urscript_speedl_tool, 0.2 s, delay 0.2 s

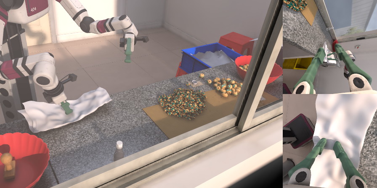R -253 662 852, 21 92 34, 52 19 -84, 23. L -21 534 1100, 0 21 -98, 0 -98 -21, 30. Camera 1433, 4 56 83, 100 -8 0

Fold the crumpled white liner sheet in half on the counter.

speedl(in_tool([-0.001, -0.014, 0.001, 0.00, 0.00, 0.00]), a=5) # right
rq_move(197) # right
speedl(in_tool([0.000, 0.000, 0.000, 0.00, 0.00, 0.00]), a=5) # left
rq_move(179) # left
